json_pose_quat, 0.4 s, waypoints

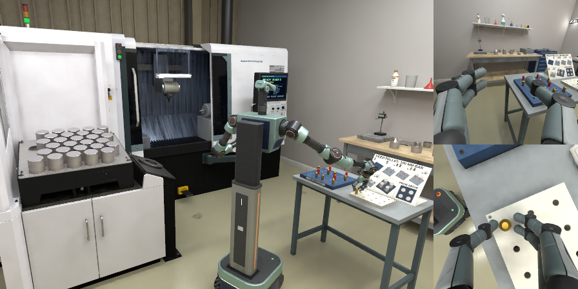R 499 -601 68, 28 34 -90, 77 -64 0, 26, tips 0 -22 146, 12 21 147, -12 21 147. L 558 202 328, 80 -59 0, -59 -80 -1, 66, tips 0 42 145, 12 -41 147, -12 -41 147. Base. Camera -1769 -1040 926, 76 60 -25, 63 -78 2
{"right": {"position": [0.499, -0.601, 0.068], "rotation": [0.096, -0.884, -0.411, -0.202], "gripper": 0.026, "thumb": [0.000, -0.022, 0.146], "index": [0.012, 0.021, 0.147], "middle": [-0.012, 0.021, 0.147]}, "left": {"position": [0.558, 0.202, 0.328], "rotation": [0.217, 0.669, -0.226, 0.674], "gripper": 0.066, "thumb": [0.000, 0.042, 0.145], "index": [0.012, -0.041, 0.147], "middle": [-0.012, -0.041, 0.147]}, "base": [0.000, 0.000, 0.000]}

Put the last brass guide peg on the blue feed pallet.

{"right": {"gripper": 0.012, "thumb": [0.000, -0.019, 0.146], "index": [0.012, 0.011, 0.147], "middle": [-0.012, 0.013, 0.147]}, "left": {"gripper": 0.067, "thumb": [0.000, 0.043, 0.145], "index": [0.012, -0.041, 0.146], "middle": [-0.012, -0.041, 0.146]}}
